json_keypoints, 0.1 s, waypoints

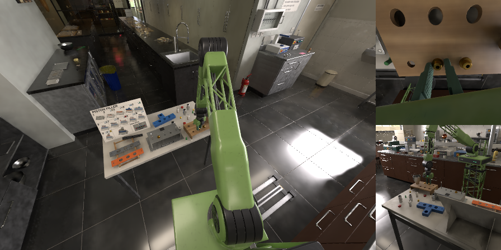R 777 -76 58, -1 0 -100, 52 -85 0, 26. Base. Camera 19 179 938, 68 -13 -72, -19 -98 0
{"arm": {"points": [778.1, -75.8, 178.3, 765.6, -56.2, 58.3, 789.4, -95.5, 58.2]}, "base": [0.0, 0.0, 0.000]}

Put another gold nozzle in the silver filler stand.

{"arm": {"points": [775.9, -76.4, 178.3, 769.3, -65.1, 58.2, 783.3, -88.2, 58.3]}}
